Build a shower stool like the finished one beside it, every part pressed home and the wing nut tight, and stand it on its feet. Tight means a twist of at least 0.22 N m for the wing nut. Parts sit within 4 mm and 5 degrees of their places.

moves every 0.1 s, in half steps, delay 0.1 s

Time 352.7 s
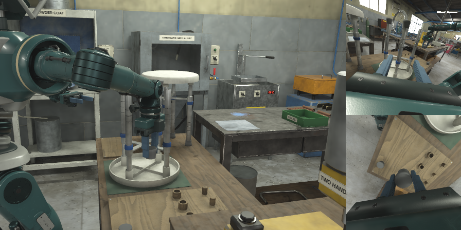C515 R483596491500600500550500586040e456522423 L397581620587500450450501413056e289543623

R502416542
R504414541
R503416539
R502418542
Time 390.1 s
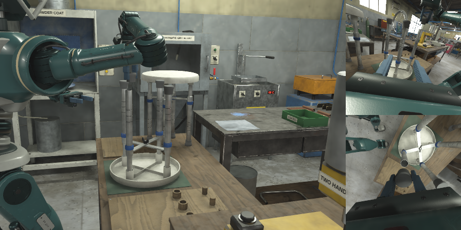C515 R458544551501600499550500586040e484513485 L397581620587500450450501413056e289543624

R493524508
R498518501
hold
hold
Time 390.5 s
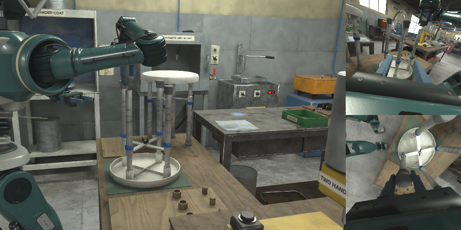C515 R456549555500600500550500586040e484513487 L397581620587500450450501413056e289542624

hold
hold
R501504497
R502510495
R502516495
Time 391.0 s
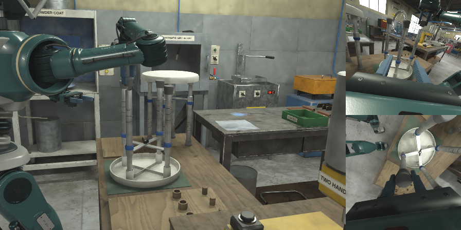C515 R456549554500600500550500586040e484513487 L397581620587500450450501413056e289542624

R501516497
R502514499
R500512500
R500510500
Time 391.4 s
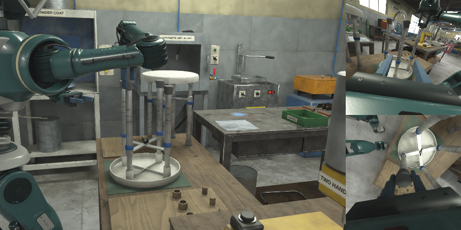C515 R457552554500600500550500586040e484515486 L397581620587500450450501413056e289542624

R500506500
R500504500
R498506501
R500506500
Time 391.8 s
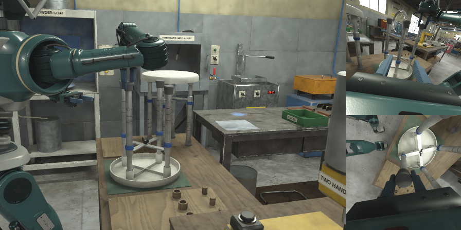C515 R456554554500600500550500586040e484515486 L397581620587500450450501413056e289542624

R500504500
hold
R499502498
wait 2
R500504500
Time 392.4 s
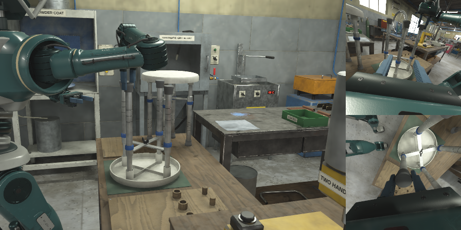C515 R456555554500600500550500586040e484516486 L397581620587500450450501413056e289542624

R500508500
R500510500
R499510498
R499510498
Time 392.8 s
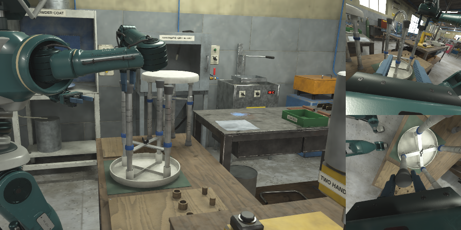C515 R456556554500600500550500587040e484516486 L397581620587500450450501413056e289542624

R502510499
R502510499
R500510500
R499512498
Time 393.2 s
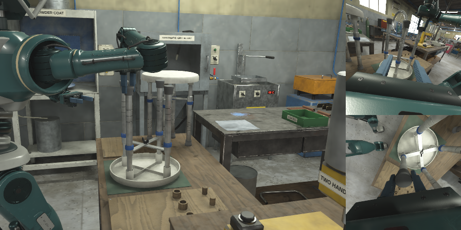C515 R456558554500600500550500586040e484517485 L397581620587500450450501413056e289542624

R500516500
R501520497
R501522497
R502524499
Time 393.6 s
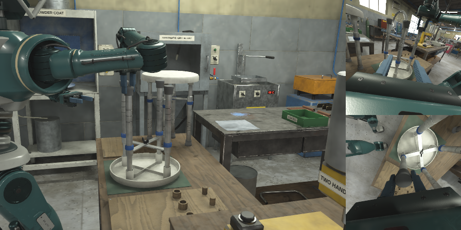C515 R456558554500600500550499586040e484517485 L396581620587500450450501413056e289542624

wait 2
R501518497
R501510497
R502506499
R502500499
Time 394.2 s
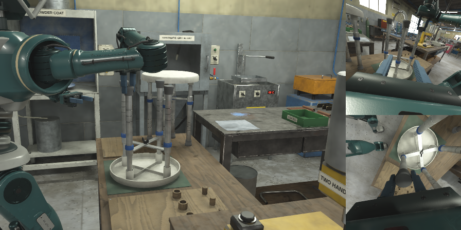C515 R456558554500600500550500586040e484518485 L397581620587500450450501413056e289543624

R502498499
R500496500
R499494498
R499492498
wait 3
R499496498
R499500498
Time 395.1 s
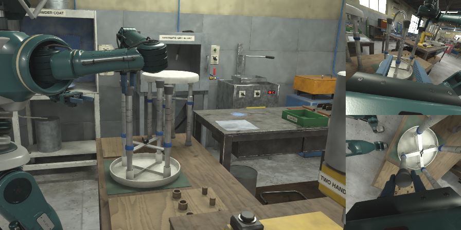C515 R457558554500600500550500587040e484518485 L397581620587500450450501413056e289542624

hold
hold
R500500500500500500522 L500500500500500500506
hold
hold
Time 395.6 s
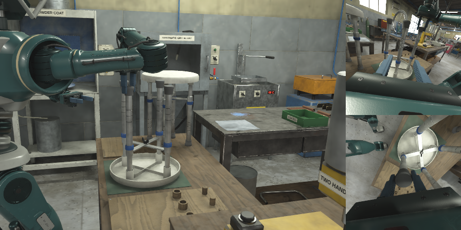C515 R457558554500600500550500587045e484518485 L397581620587500450450501413060e289542624

hold
hold
hold
R499498498
R498488501 L504500498
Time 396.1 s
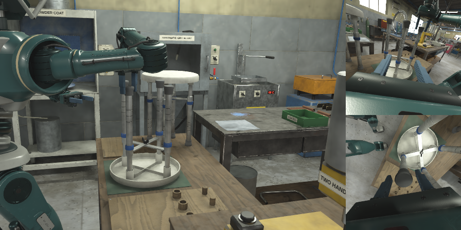C515 R456558554500600500550500587062e484518485 L397581620587500450450501413062e289542624

R498472501 L509500495500502500500
R500456500 L516500492
R505446497501500502500 L520500491500504500500
R525458487504502507500 L522498491500504500500
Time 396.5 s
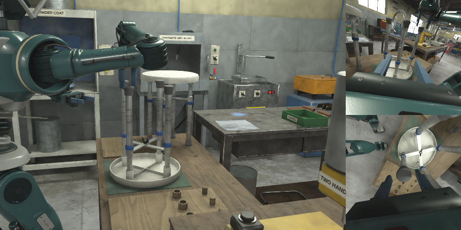C515 R456551554500600500550499587062e484516486 L399581619586500449449501414062e291543624

R546476476510504515500 L524498490500504500500
R564496464514506522500 L525498487500506500500
R574508456515506524500e491524410 L527496486500506500500
R576514455516508526500 L527498488500504500500
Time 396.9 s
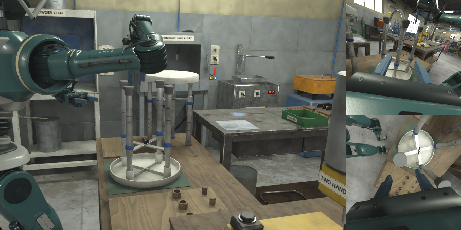C515 R467547548488599508553499585062e484517476 L404580616584500445445501416062e295544625

R574516456518508525500 L527500488500504500500
R572518462517508523500 L529498487500506500500
R569518468517508523500 L529498487500506500500
R560520477518506525500 L529498487500504500500
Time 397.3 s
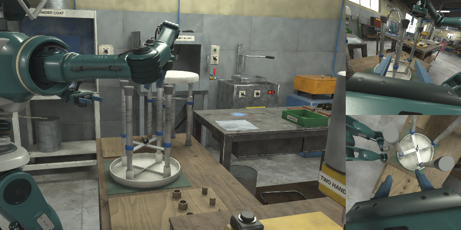C515 R483550539471593521558499582062e481522459 L410580613582499442442501418062e301545626

R553524488519506526500 L527498488500504500500
R541526496520506525500 L527496486500506500500
R534528505522506525500 L526498489500506500500
R524530512522506525500 L526498489500504500500
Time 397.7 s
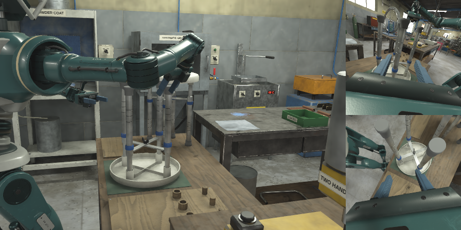C515 R494555537455582536561499579062e479525455 L416579611579499439439501421062e307546627

R517532520522506525500 L526498489500504500500
R514532522522506525500 L527500488500506500500
R514532522522506525500 L527500488500506500500
R516532521523506526500 L527498488500504500500e532496501
